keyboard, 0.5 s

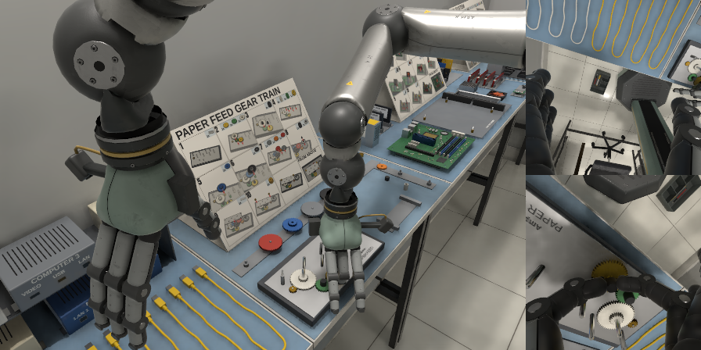R 119 589 525, 0 99 -13, 3 -13 -99, 8, tips 0 -15 128, 23 91 138, 0 10 131, -23 91 138. L -115 305 286, 0 100 0, 49 0 87, 126, tips 0 76 145, 23 -74 147, 0 -74 147, -23 -74 147. Base. Camera 1426, -3 55 84, 100 5 0

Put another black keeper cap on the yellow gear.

R> f2 w1 x8
